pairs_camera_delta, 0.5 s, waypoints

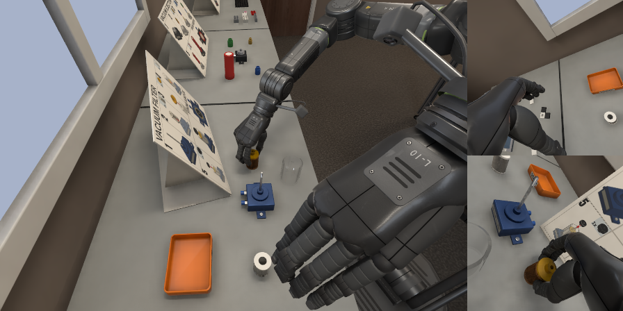R 57 3 757, 3 67 74, -71 53 -46, 30, tips 15 24 124, 24 69 125, 7 68 125, -10 43 56, -22 41 51. L 103 87 263, 3 67 74, 91 -33 26, 96, tips 15 12 123, 21 -106 124, 4 -106 125, -13 -107 122, -28 -104 102. Camera 1457, -3 -67 -74

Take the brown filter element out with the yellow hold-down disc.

R: position x=+0 y=+0 z=+0 grip=+7 thumb thumb_x=+0 thumb_y=-4 thumb_z=+0 index index_x=+0 index_y=+3 index_z=+0 middle middle_x=+0 middle_y=+3 middle_z=+0 ring ring_x=+0 ring_y=-1 ring_z=+0 little little_x=+0 little_y=+0 little_z=+0
